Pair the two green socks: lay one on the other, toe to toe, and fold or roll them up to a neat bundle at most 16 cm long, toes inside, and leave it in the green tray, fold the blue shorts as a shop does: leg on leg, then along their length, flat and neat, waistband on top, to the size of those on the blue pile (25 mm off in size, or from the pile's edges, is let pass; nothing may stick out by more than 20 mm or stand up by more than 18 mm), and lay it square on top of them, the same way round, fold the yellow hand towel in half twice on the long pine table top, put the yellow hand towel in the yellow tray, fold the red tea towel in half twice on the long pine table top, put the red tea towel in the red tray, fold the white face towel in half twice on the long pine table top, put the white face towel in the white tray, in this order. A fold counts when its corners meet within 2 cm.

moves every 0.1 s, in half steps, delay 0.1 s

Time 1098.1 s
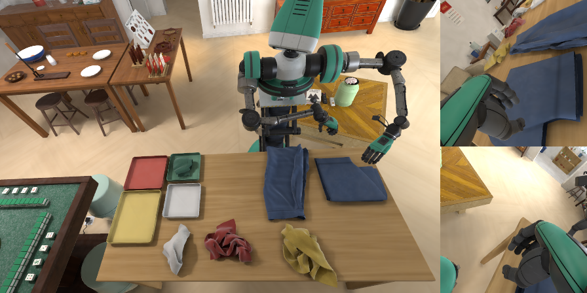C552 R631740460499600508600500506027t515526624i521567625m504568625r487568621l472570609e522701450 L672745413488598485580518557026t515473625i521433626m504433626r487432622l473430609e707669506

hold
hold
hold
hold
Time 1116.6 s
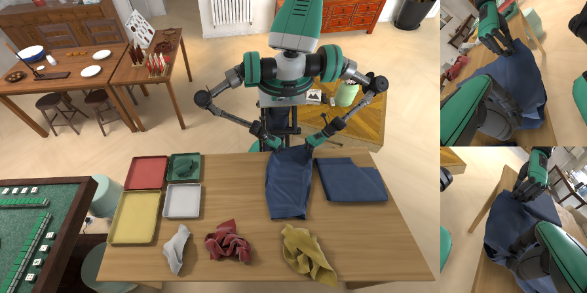C552 R559760445509600497596491473001t514539624i521553626m504557624r488548622l472550609e459692489 L607761444492600498597508524000t516469623i521456623m506458623r487453622l472451609e699701500

R501518504 L495522504501504497500
R501514502 L494520502499504498500
R501512502 L496518501500504500500
R501508502 L499512503
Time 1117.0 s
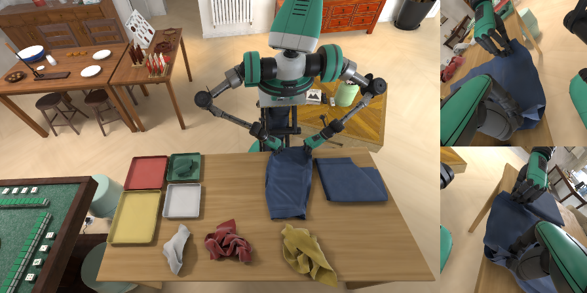C552 R559764446509600497596491473001t514539624i521553626m504557624r488548622l472550609e460693488 L606765445493600499598507521000t516469623i521456623m506458623r487453622l472451609e697703500

R501506502 L499508503500502500500
hold
hold
hold
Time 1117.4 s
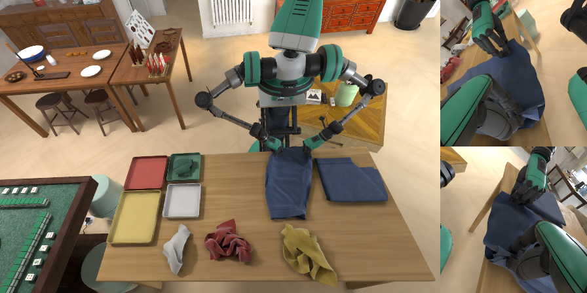C552 R559765446509600497596491473001t514539624i521553626m504557624r488548622l472550609e460694488 L606767445493600499598507519000t515469623i521456623m506458623r487453622l472451609e697705500

Lt503472489i498511494m499503498r500498500l500497500
Lt501488496i500494501m498489501r500492500l498487502
Lt500508501i501474503m500474503r498475501l499475501
Lt499517501i501472502m499464504r499473500l500474500
Lt499522502i499475500m499474501r501480500
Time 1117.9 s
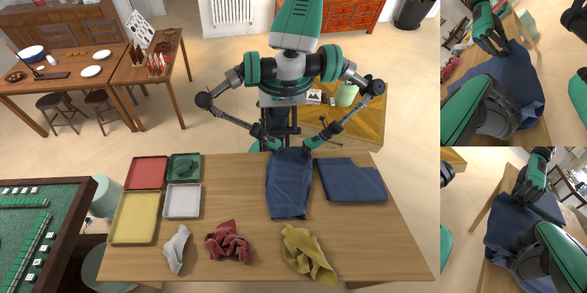C552 R559765446509600497596491473001t514539624i521553626m504557624r488548622l472550609e460694488 L606767445493600499598507519002t516464622i521448625m504448624r487444622l470440611e697705500

Lt500512501i499486499m499487499r502490499l502492499
Lt500504500m500498498l501496499
hold
Lr500499500
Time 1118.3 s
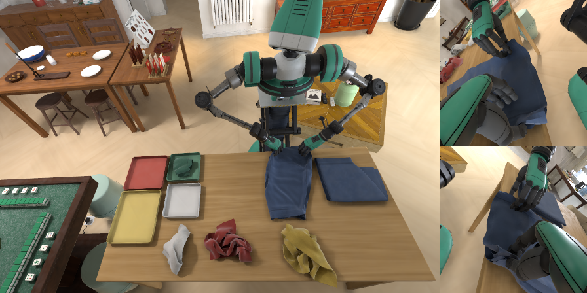C552 R559765446509600497596491473001t514539624i521553626m504557624r488548622l472550609e460694488 L606767445493600499598507519047t515484624i521423625m504422625r488423622l472422610e697704500

hold
hold
L497500499
L497502499
L496502500
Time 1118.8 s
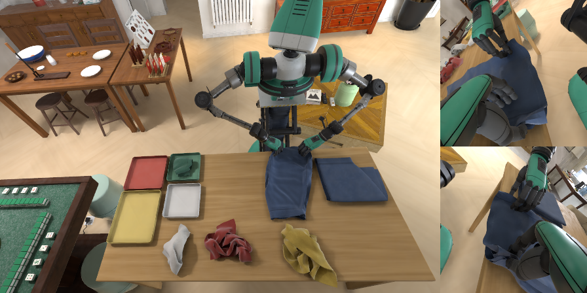C552 R559765446509600497596491473001t514539624i521553626m504557624r488548622l472550609e460694488 L606767445493600499598508519047t515484624i521422625m504423625r488422622l472420609e697705500

hold
L496502501
hold
L497500499
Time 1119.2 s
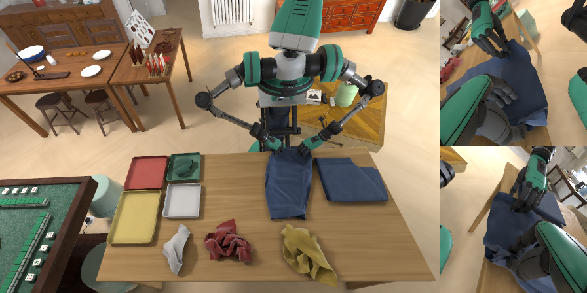C552 R559765446509600497596491473001t514539624i521553626m504557624r488548622l472550609e460694488 L605768445493600499598507519047t515484624i521422625m504423625r488422622l472420609e696705499

L497500499
hold
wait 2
L500500500
L500504500
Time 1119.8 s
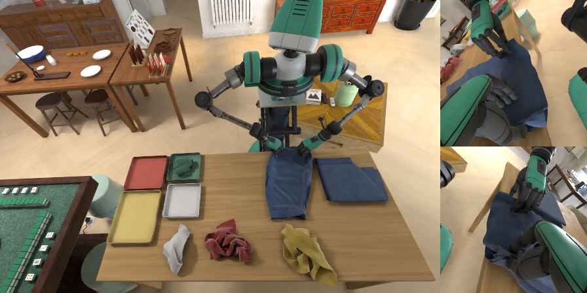C552 R559765446509600497596491473001t514539624i521553626m504557624r488548622l472550609e460694488 L605768445493600499598507519047t515484624i521422625m504423625r488422622l472420609e696706499

L498508501
L498512501
L500512500
L500512500
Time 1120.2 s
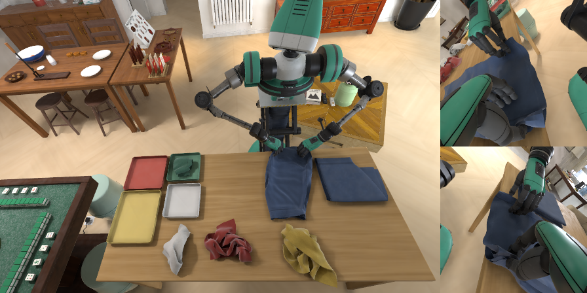C552 R559765446509600497596491473001t514539624i521553626m504557624r488548622l472550609e460694488 L604770445493600499598507519047t515484624i521422625m504423625r488422622l472420609e695707499

L498508501
L500506500
Lt500499500
hold
Lt500498500
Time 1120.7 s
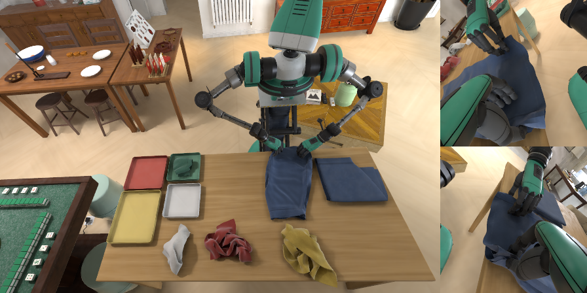C552 R559765446509600497596491473001t514539624i521553626m504557624r488548622l472550609e460693488 L604771445493600499598507519047t515485624i521422625m504423625r488422622l472420609e695707499

hold
L500504500500500500500t500497500i500502500m500502500r500503500l500503500
Lt500495500i500504500m500504500r500505500l500505500
Lr500505500l500505500
Li500504500m500504500r500505500l500505500
Lt500496500i500504500m500504500r500505500l500505500
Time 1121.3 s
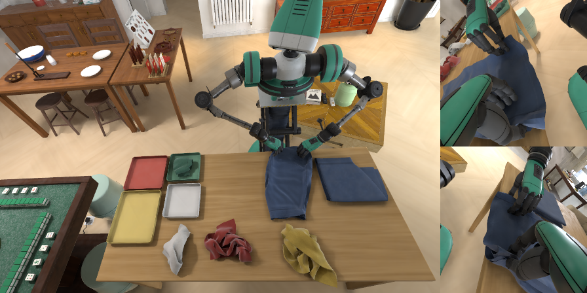C552 R559765446509600497596491473001t514539624i521553626m504557624r488548622l472550609e460694488 L604771445493600499598507519041t515482624i521426625m504426625r488427622l472425609e695708499

L498504501t500496500i500504500m500504500r500505500l500505500
Li500504500m500504500r500505500l500505500
Lt500496500i500505500m500504500r500505500l500505500
L498506501t501495500m500504500r500505500l500505500
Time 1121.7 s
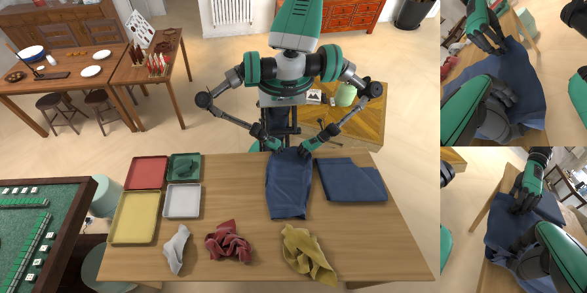C552 R559765446509600497596491473001t514539624i521553626m504557624r488548622l472550609e460694488 L604771445493600499598507519036t514480624i521429625m504430625r488433622l472431609e695708499

Li500505500m500504500r500505500l500505500
Lt501495500i500505500m500504500r500505500l501505500
L500506500t500495500i500505500m500505500r500505500l501505500
Lt500495500i500506500m500505500r500505500l500505500
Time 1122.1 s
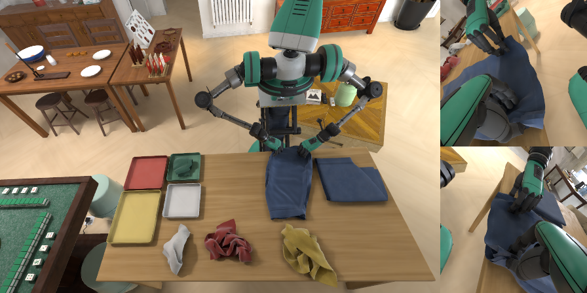C552 R559765446509600497596491473001t514539624i521553626m504557624r488548622l472550609e460694488 L604771445493600499598507519028t515477624i521434626m504434625r488439622l472437609e694708499

Lt500495500i500506500m500505500r500505500l500505500
L501506502t500494500i500507500m500505500r500505500l500505500
Lt500494500i500508499m500506500r500506500l500505500
Lt500494500i500509499m500506500r500506500l500505500
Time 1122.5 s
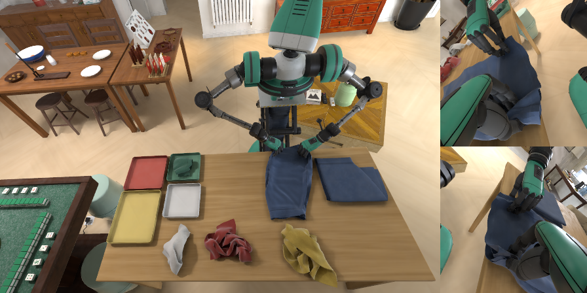C552 R559765446509600497596491473001t514539624i521553626m504557624r488548622l472550609e460694488 L603771445492600498598508519019t514472625i521438626m504438626r488445622l472443609e694708499

Lt501494500i500504499m500506499r500506500l500505500
Lt501493500m500506499r500505500l500505500
Lt501492499m500507499
Lt501491499m500501499
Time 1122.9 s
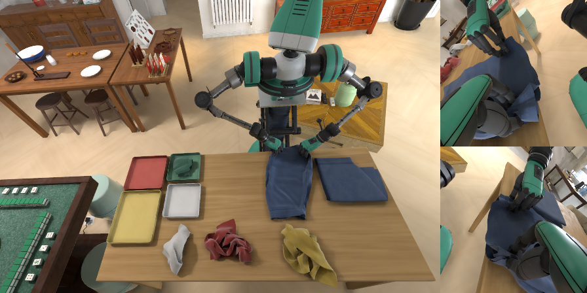C552 R559765446509600497596491473001t514539624i521553626m504557625r488548622l472550609e460694488 L603771445492600498598508519012t514468625i521441626m504442626r488452622l472449609e694708499

Lt501489497i500507498m500504498r500497499l500498500
Lt503476491i499514495m500507496r500498499
Lt505465484i499521492m500511495
Lt505465482i498521491m500511495
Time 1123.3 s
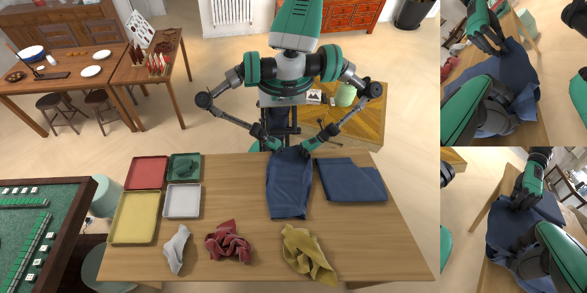C552 R559765446509600497596491473001t514539624i521553626m504557625r488548622l472550609e460694488 L603771445492600498598508519005t514463624i521442626m504443625r487450622l472448609e694708499

Lt505467483
R500498500 L503504501i497520491m501510496
R499496498 L504500499
R499492496 L505492496l501501500
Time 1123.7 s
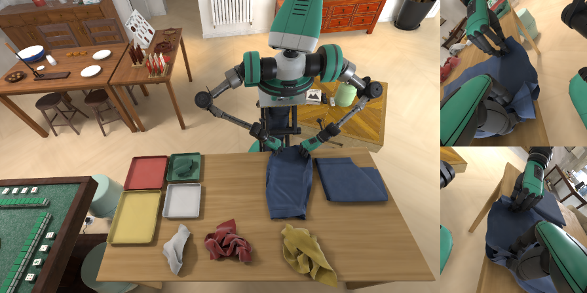C552 R559765446509600497596491473001t514539624i521553626m504557625r488548622l472550609e460694488 L603771445492600499598508519002t514461623i517443625m503445625r487449622l472448609e694708499

R499488496 L505482496499498498500i503521491
R498484494 L506470493499496498500t505468483
R497482493 L505460492500496500500
R497482493 L505460492
